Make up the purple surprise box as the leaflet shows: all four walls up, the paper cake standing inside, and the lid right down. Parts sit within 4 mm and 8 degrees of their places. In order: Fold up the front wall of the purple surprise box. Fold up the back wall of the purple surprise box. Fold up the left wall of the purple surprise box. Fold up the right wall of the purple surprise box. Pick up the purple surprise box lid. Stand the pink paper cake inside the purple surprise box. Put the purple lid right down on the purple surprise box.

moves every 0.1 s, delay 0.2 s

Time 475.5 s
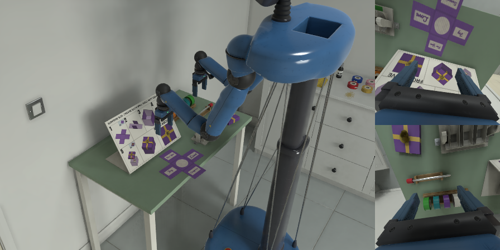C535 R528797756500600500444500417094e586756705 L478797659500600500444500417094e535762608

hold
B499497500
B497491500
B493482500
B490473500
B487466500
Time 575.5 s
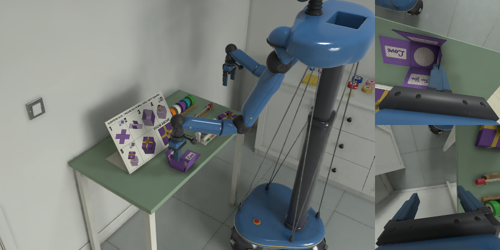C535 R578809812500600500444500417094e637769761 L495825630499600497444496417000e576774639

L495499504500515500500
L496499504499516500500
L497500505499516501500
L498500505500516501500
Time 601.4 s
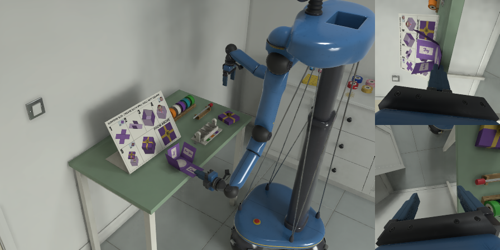C535 R578809812500600500444500417094e637769761 L520840624429512569508599491000e599779628

L499493501492500491500
L497493501491500491500
L497493501491500490500
L497493501491500490500
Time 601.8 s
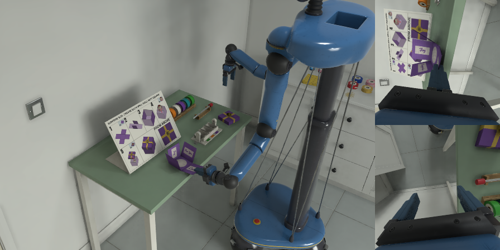C535 R578809812500600500444500417094e637769761 L519837625432530566522595479000e607781637

L497493502490500490500
L497494502490500490500
L497494503490500490500
L496493503490500489500
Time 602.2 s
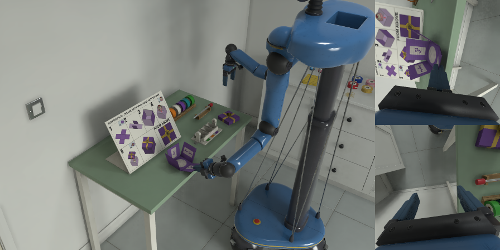C535 R578809812500600500444500417094e637769761 L518833626438550560536587465000e611781641

L495494503490500489500
L496494504489500489500
L496494505489501488500
L496494506489501488500
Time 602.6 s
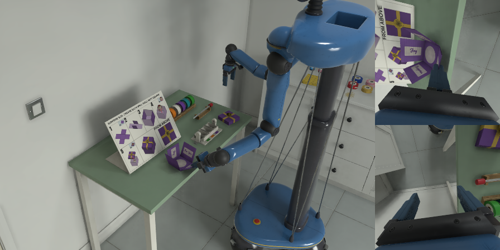C535 R578809812500600500444500417094e637769761 L516830627447568551549573453000e612781642

L494495505488501488500
L492495505488501487500
L492495505488501487500
L492496505488502488500
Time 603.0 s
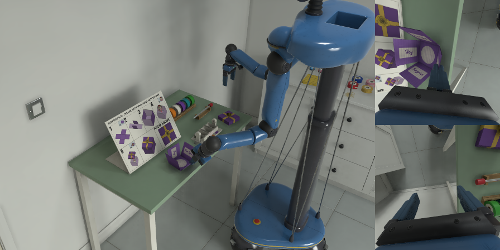C535 R578809812500600500444500417094e637769761 L514827629462584538560554441000e610781641

L492497504488502488500
L493498504488502488500
L494498504489503489500
L494499504490503490500
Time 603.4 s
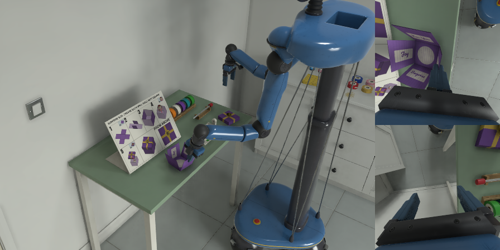C535 R578809812500600500444500417094e637769761 L511826631480596521566530431000e601780639

L494500503491504492500
L494500501492506493500
L493500500494508494500
L492500499495512496500
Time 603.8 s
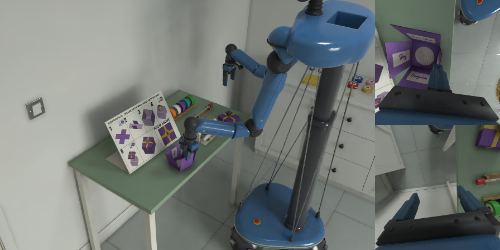C535 R578809812500600500444500417094e637769761 L508825633494600507565509425000e591779639

L492500498495515497500
L492500498495517497500
L493500498495518497500
L493500498494518498500
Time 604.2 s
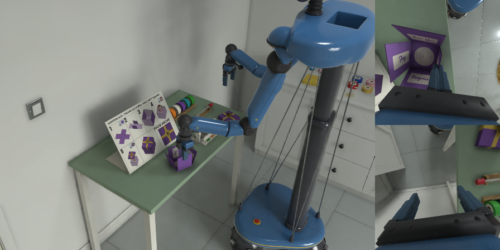C535 R578809812500600500444500417094e637769761 L505825632501600499550499413000e584777639

L493501498494516498500
L493501500494514498500
L494501502493512498500
L494501503492509498500
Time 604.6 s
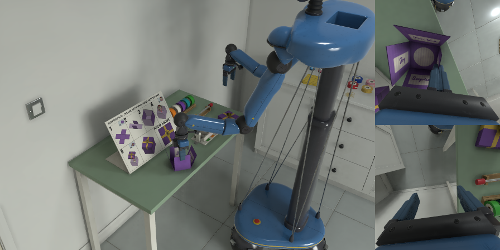C535 R578809812500600500444500417094e637769761 L502825632503599490526489404000e579775640

L495501505491507499500
L497502506490506499500
L498502506489506498500
L498502506488505499500
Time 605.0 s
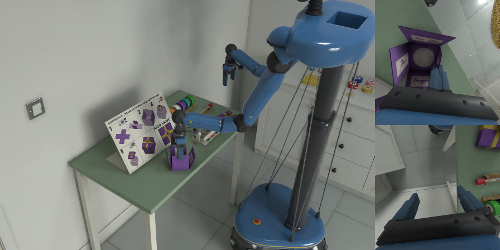C535 R578809812500600500444500417094e637769761 L499825633503597476512476404000e577775643

L499503507488504499500
L500504506488504499500
L500504506488504499500
L500504505488503500500
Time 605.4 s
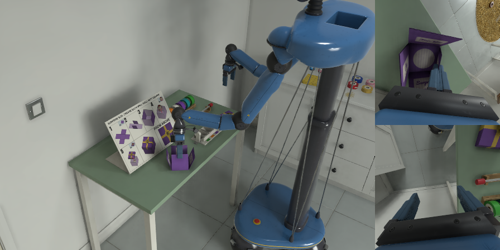C535 R578809812500600500444500417094e637769761 L499826636503591458505458409000e576774647

L499504505489502500500
L499504505489501499500
L499503503492501500500
hold
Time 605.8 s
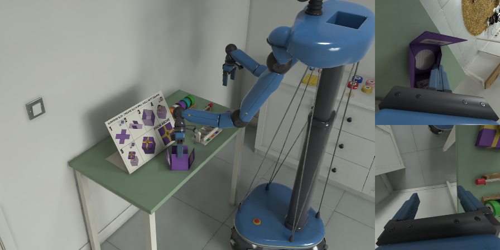C535 R578809812500600500444500417094e637769761 L499828638501581442501442419000e575773651

L501500500500500500500
L501500500
hold
L500501501499500500500
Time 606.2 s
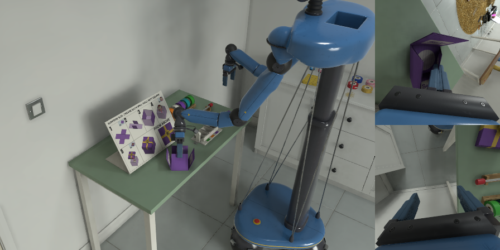C535 R578809812500600500444500417094e637769761 L499828639501578437501437422000e574772653

L500502502496500500500
L500503502495500500500
L500502501496500500500
L500502501
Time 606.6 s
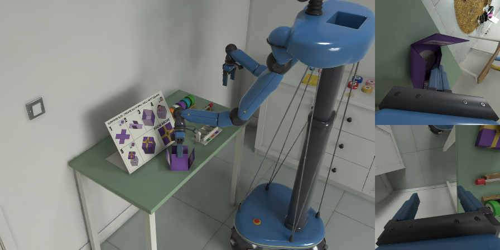C535 R578809812500600500444500417094e637769761 L499829640501575434501434425000e573772654

L500501500
hold
hold
hold
hold
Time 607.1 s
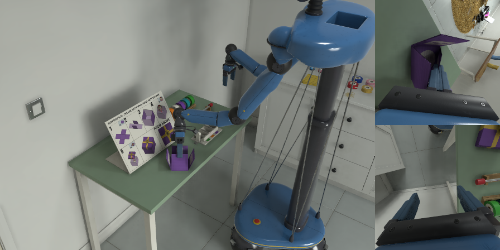C535 R578809812500600500444500417094e637769761 L499829640501573432501432427000e572771655

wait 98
L500499498504500500500
L500498496507500500500
L500497495510500500500
L500497495511500500500
L500496494512500500500
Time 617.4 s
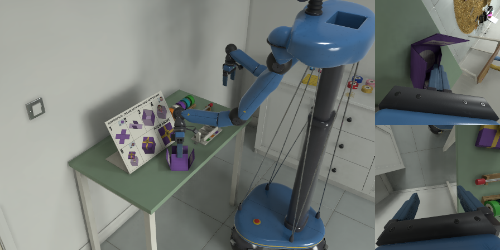C535 R578809812500600500444500417094e637769761 L498829639501577436501436423000e573772653

L500496494513500500500
L500496493513500500500
L500496493514500500500
L499496493515500500500
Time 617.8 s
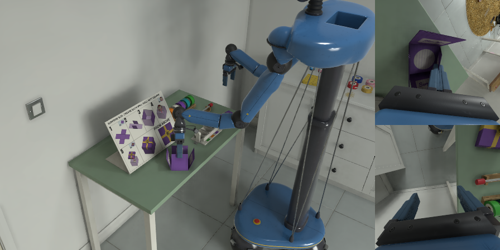C535 R578809812500600500444500417094e637769761 L499827637501587451501451413000e576774649

L499497492515500501500
L500497490515500501500
L501498490515500500500
L501499490515500500500
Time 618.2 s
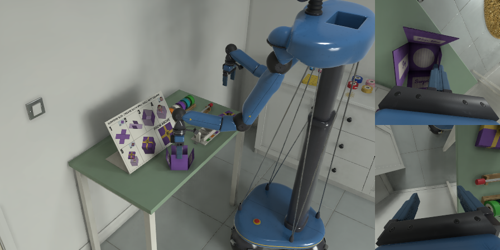C535 R578809812500600500444500417094e637769761 L498825634500596471501471404000e577775644

L500500491515500500500
L500501491515499500500
L500502491514499500500
L500503492513500500500
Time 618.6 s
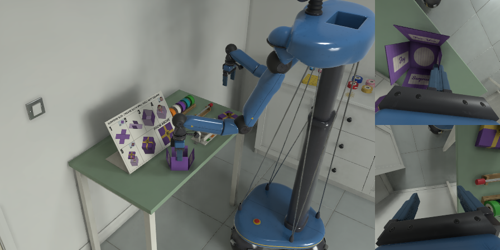C535 R578809812500600500444500417094e637769761 L498825630500600495501495400000e577775639

L500503493512500500500
L500503493511500500500
L501503494510500500500
L501503495509500500500
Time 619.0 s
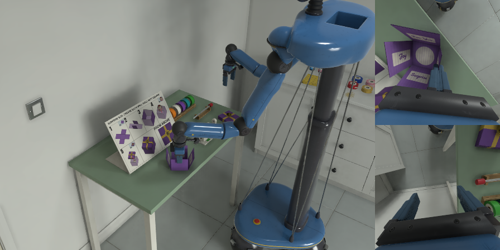C535 R578809812500600500444500417094e637769761 L498825626500599516501516401000e576774634

L501503496507500500536
L501502498504500500500
hold
hold
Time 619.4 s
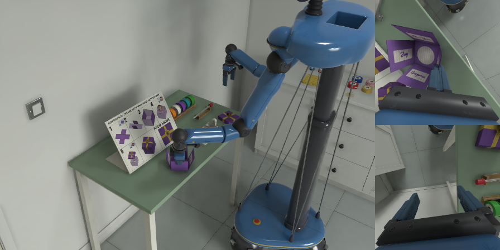C535 R578809812500600500444500417094e637769761 L498825624500595530501530405000e575773630

hold
hold
hold
hold
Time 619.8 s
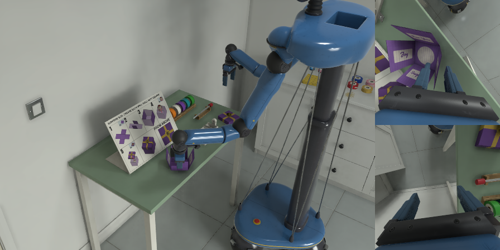C535 R578809812500600500444500417094e637769761 L499826624500595531501531405036e575773630

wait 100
L500492496
L500484493
L500481494
L501482497499500500504
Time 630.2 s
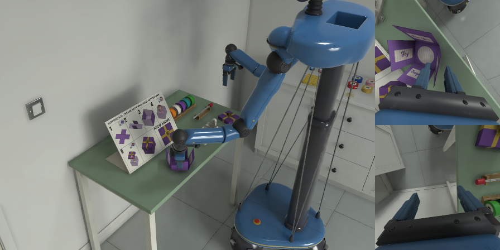C535 R578809812500600500444500417094e637769761 L499824623500595531501531405036e575773630

L504481503497500502500
L506480508495499504506
L508484513494499504500
L509489516495500503500
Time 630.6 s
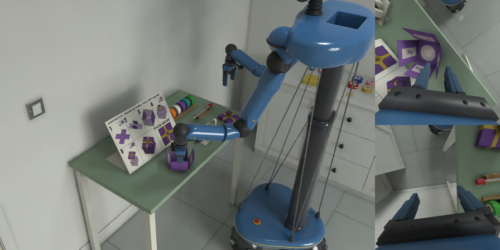C535 R578809812500600500444500417094e637769761 L499815622497596528500528404041e575773630

L511494519497500502500
L511497521499500502503
L511498523499501502500
L512497526499501502500
